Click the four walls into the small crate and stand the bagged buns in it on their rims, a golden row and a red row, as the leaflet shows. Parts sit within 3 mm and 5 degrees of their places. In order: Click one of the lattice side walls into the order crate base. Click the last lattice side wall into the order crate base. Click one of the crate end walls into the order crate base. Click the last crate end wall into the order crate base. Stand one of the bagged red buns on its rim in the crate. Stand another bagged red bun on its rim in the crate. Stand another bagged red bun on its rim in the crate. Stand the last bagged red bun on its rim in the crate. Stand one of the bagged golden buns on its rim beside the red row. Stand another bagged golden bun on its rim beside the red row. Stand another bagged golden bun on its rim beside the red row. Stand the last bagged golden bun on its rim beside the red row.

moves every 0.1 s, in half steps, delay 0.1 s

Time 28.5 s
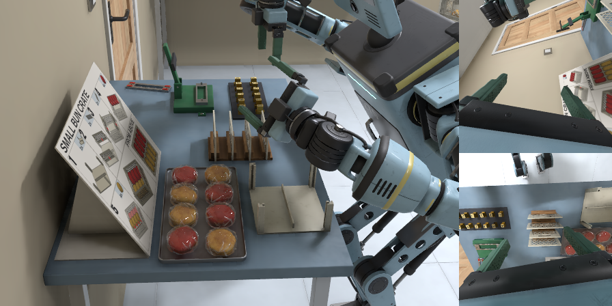C530 R528623585500600500524500403110e524604653 L515611514445480581448584486110e615647450

L479564609440538527500e396480533
L482568602439540526500e400468540
L485574592437540525500e406458545
L488574578435538524500e415450550
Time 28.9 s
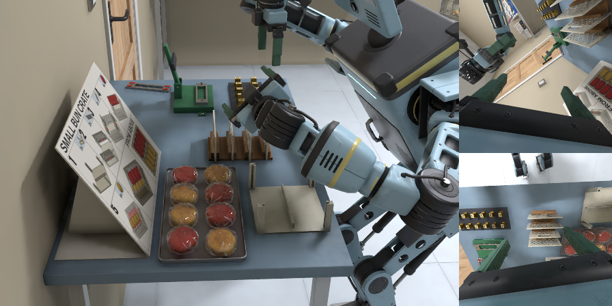C530 R527623585500600500524500403110e524604653 L510625537474511596426561473110e592644458

L489572560432536521500e424446555
L487566541433536519500e431442558
L487560525433534519500e442438558
L486552509435530516500e450438560
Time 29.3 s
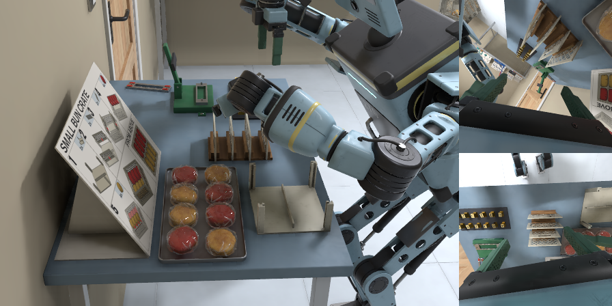C530 R528623585500600500524500403110e524604653 L508640551495554584409533474110e575632470

L485536494436528514500e459438560
L485530485440524511500e467444557
L483516480445520509500e473446556
L485506476449516507500e479450552
